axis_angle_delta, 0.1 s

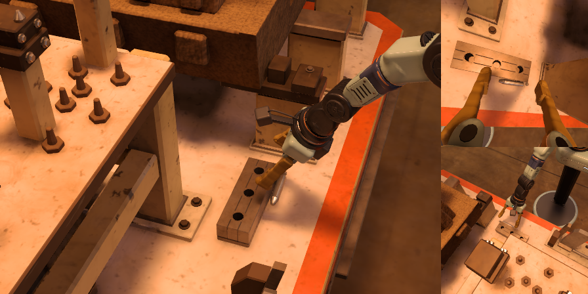R 518 -134 103, 51 -15 -85, -3 -99 15, 83. Camera 289 702 934, 27 -68 -68, -94 -35 -3

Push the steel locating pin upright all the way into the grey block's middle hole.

position: -1.2 -1.1 -1.1; rotation: 0.56 0.55 0.62 7.9; gripper: 9.7
